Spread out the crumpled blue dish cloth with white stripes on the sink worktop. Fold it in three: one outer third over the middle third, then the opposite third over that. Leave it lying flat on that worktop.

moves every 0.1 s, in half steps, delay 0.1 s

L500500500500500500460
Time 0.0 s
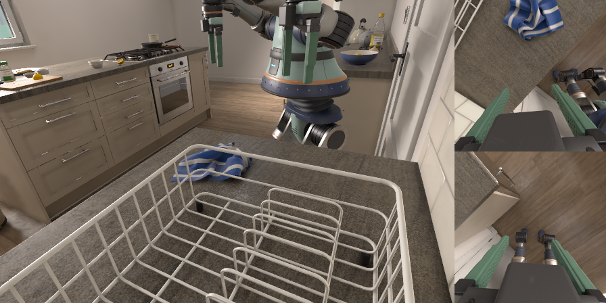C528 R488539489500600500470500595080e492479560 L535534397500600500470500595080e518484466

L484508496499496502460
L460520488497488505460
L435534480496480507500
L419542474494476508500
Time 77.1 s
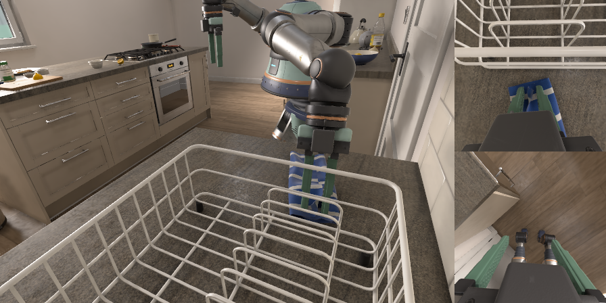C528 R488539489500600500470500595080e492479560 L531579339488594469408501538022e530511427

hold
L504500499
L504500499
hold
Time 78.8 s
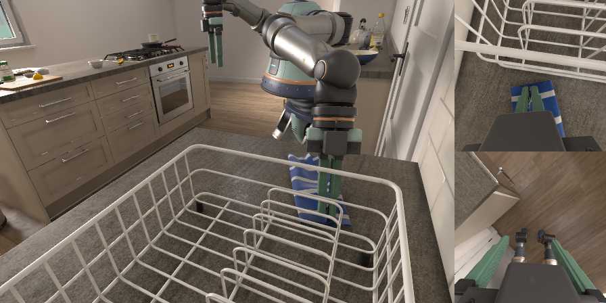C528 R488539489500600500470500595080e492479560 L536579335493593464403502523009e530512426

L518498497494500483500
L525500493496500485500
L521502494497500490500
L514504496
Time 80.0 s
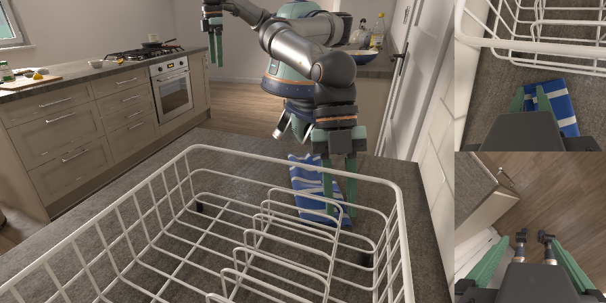C528 R488539489500600500470500595080e492479560 L541578334502592460403512523022e528514428

L500462525507502511500
L500466525506504509500
L500480516
hold
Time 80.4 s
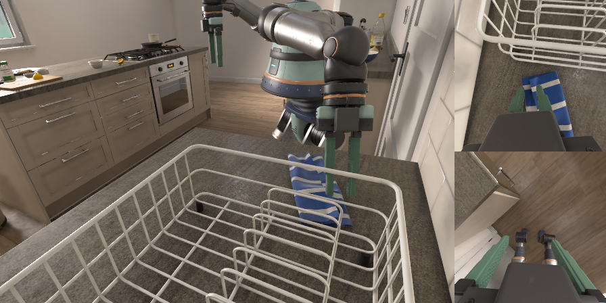C528 R488539489500600500470500595080e492479560 L542570339495593464403505525022e528507430

hold
hold
L504480514500500500523
L506458531
L509446551502502499500
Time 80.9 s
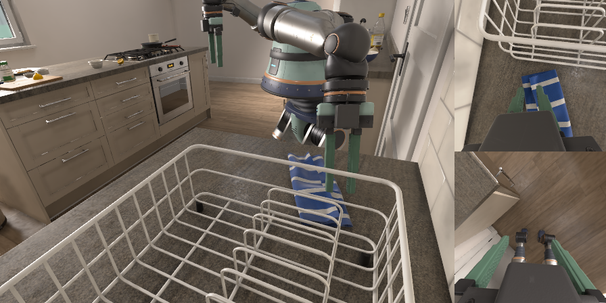C528 R488539489500600500470500595080e492479560 L542569340495593464403505525026e527505431

L511446567504502501500e481450546
L513450575506502500500
L513454583508502500500
L512458586510504499500
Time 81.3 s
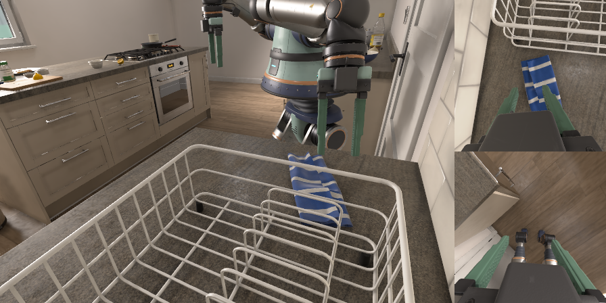C528 R488539489500600500470500595080e492479560 L544557354494594466404503526045e523495441

L512462586510504499500
L511464582508504498500
L509468576508504498500
L507474560508502500500
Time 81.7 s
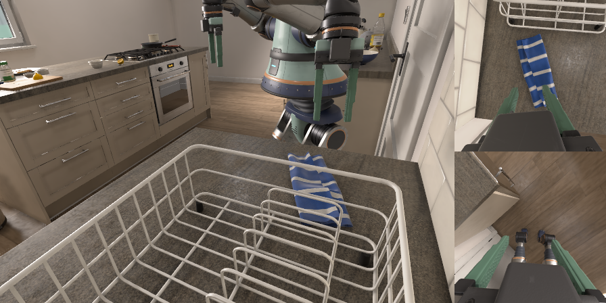C528 R488539489500600500470500595080e492479560 L547548372493596472404502529045e520488453

L507482542
L504492522
hold
L500498500502500499500
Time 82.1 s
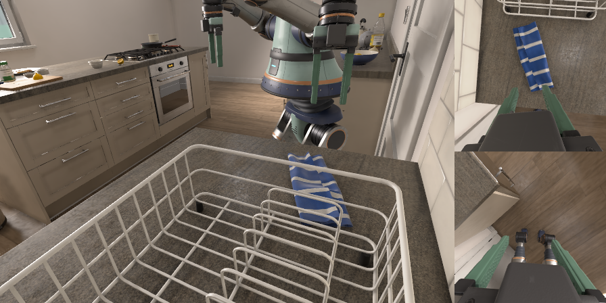C528 R488539489500600500470500595080e492479560 L548544382493596475405501530045e519485460

hold
hold
L491528506506498498460
L482556511512494497460
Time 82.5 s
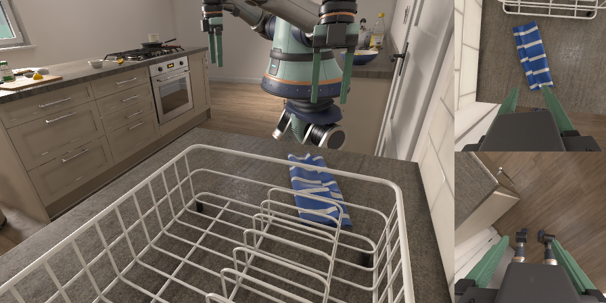C528 R488539489500600500470500595080e492479560 L548544382493597476405501530045e519485459

L475578515515492496462e486536493
L472586518517490495500e486540493
L472586520515490496500e486542495
L475580517515492496500
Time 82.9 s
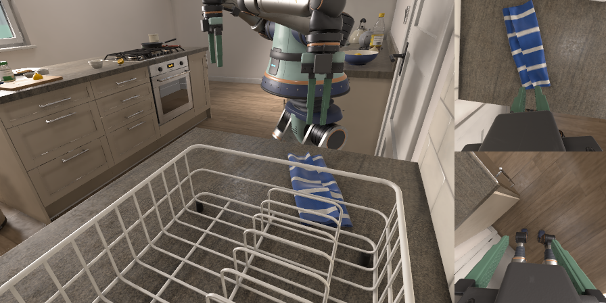C528 R488539489500600500470500595080e492479560 L543559385497599486403501525011e516493458

L483566513512494497500
L490554509508496498500
L495544505506496498500
L497538503
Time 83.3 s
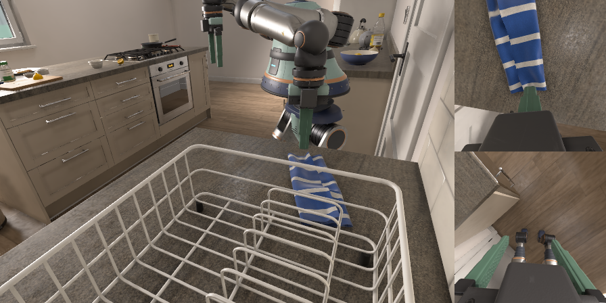C528 R488539489500600500470500595080e492479560 L539574388500600495402501520000e514501456

L504524501502498501500
L515510500
L518504499500500500500
L518502499
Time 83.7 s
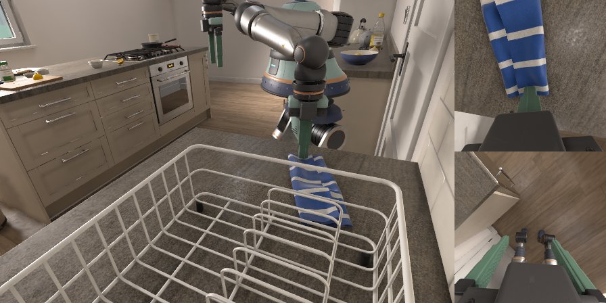C528 R488539489500600500470500595080e492479560 L540580388500600497402501518000e514504454

L512504499
L506506498
L502506499
hold
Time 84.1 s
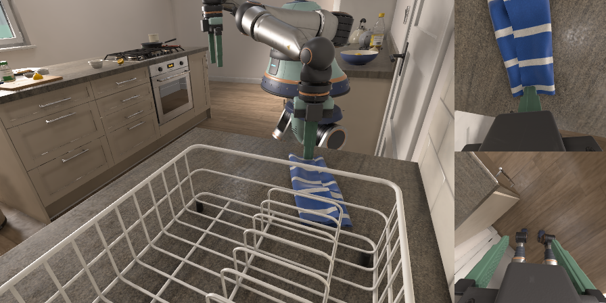C528 R488539489500600500470500595080e492479560 L543581388500600497402501518000e515504453

hold
L502482499500502500520
L504460499498502501500
L503444495492504502500
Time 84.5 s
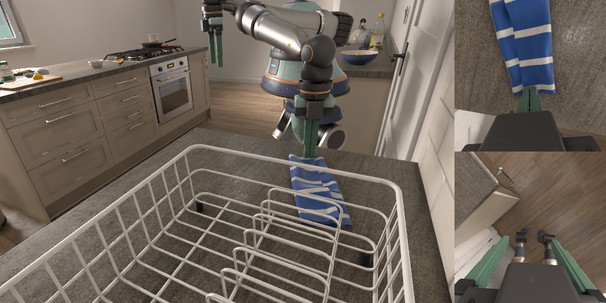C528 R488539489500600500470500595080e492479560 L543578388500600496402501519005e515503453

L506436492490506503500
L510426489486506504500
L513420486483508505500
L515420486482510503500e511454518
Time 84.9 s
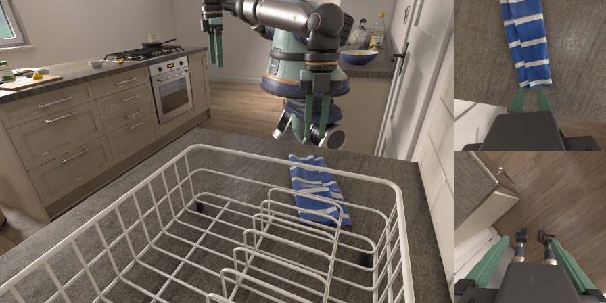C528 R488539489500600500470500595080e492479560 L545563386497599487403500523020e516496456

L515428486485510504500
L513442488488508503500
L510458491490506503500
L505478495
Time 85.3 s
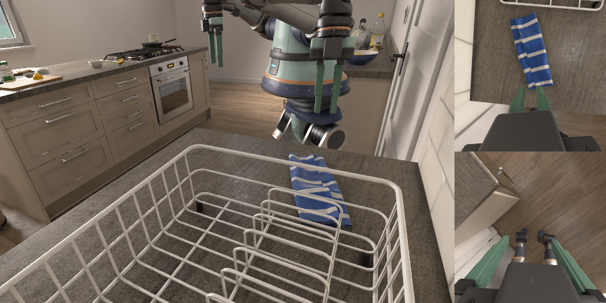C528 R488539489500600500470500595080e492479560 L548549383494597477405501530020e518488459

hold
L500500500
hold
hold
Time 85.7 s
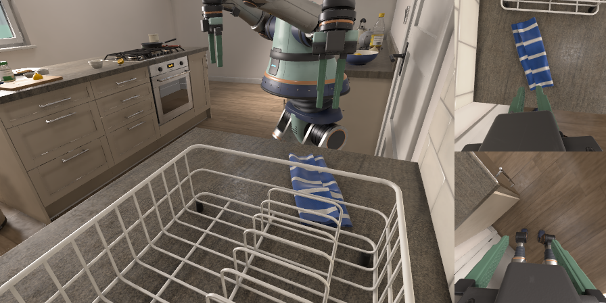C528 R488539489500600500470500595080e492479560 L548547383493597476405501530020e518486460

hold
hold
hold
hold
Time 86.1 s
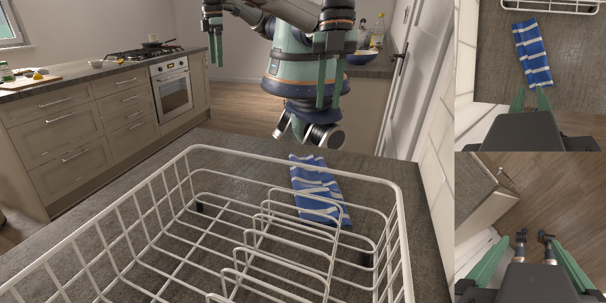C528 R488539489500600500470500595080e492479560 L548547383493597476405501530020e518486460

hold
hold
hold
hold
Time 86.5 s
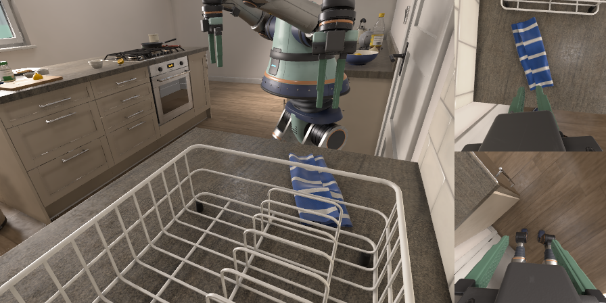C528 R488539489500600500470500595080e492479560 L548547383493597476405501530020e518486460

done
